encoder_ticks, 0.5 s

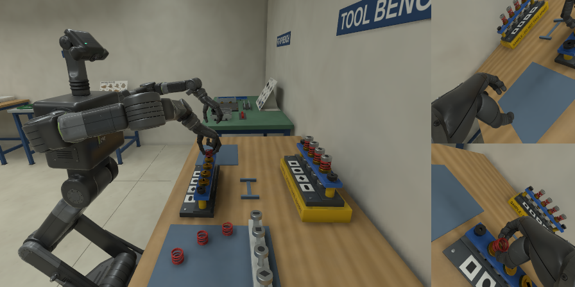R joints 105 8 -103 99 62 -69 83, 469 96 969, 1 0 -100, 95 30 1, 26, tips 14 26 124, 23 67 125, 6 67 125, -10 43 56, -22 42 51. L joints 127 84 -116 106 92 -59 4, 456 418 1022, 0 0 -100, -96 29 0, 50, tips 15 -14 124, 24 -80 125, 6 -80 125, -10 -40 66, -21 -39 60. Torso joints 281. Base. Camera 591 -853 1359, -9 93 -35, 100 8 -4
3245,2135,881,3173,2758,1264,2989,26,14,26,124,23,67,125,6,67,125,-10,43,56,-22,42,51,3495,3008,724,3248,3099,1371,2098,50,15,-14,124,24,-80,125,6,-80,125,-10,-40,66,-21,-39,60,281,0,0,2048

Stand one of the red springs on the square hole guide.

3239,2136,877,3179,2749,1265,2997,11,16,39,121,22,60,123,6,60,123,-10,43,56,-21,41,51,3495,3008,724,3249,3099,1371,2098,50,15,-14,124,24,-80,125,6,-80,125,-10,-40,66,-22,-39,60,281,0,0,2048
